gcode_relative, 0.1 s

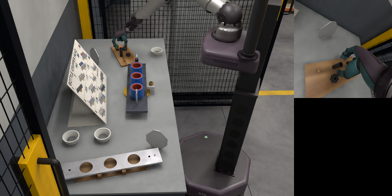R 723 -169 83, 0 1 -100, 100 4 0, 44, tips 15 18 125, 24 76 125, 7 77 126, -10 40 66, -21 39 59. Base. Camera -37 1345 1033, 27 -72 -63, -93 -36 0

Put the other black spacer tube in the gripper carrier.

G91 G1 X0.0 Y0.0 Z-3.3 A0.0 B0.0 C0.0 S43.7
